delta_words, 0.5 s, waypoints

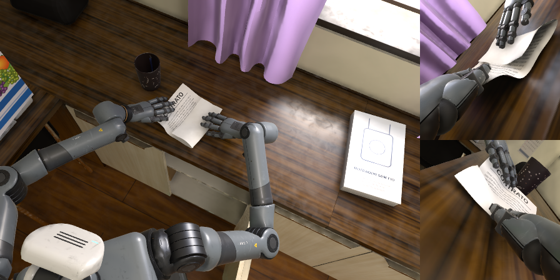R 117 1150 563, -13 99 10, -82 -17 55, 29, tips 58 103 74, 33 143 97, 6 154 100, -22 144 97. L -168 1121 609, 10 98 15, -83 17 -54, 28, tips 58 -103 74, 33 -143 97, 6 -153 102, -22 -144 97. Camera 1883, 5 90 43, 100 -5 0

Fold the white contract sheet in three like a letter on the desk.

R right 2 down 5 near 1 tipnear 1 tipright 1 close 15t500500500i500500500m500488512r500501500 L left 29 up 63 away 29 cw 13 tipleft 3 close 1t500500499i500500500m500501500
